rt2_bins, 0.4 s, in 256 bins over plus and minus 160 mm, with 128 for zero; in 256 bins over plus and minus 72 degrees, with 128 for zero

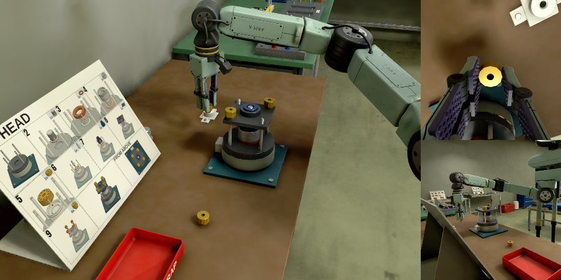R 790 -242 110, -1 0 -100, -46 -89 0, 26. Base. Camera 451 713 643, 28 -79 -55, -95 -32 -1

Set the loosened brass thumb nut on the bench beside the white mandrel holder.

0 135 125 77 128 127 104 221 128 128 128
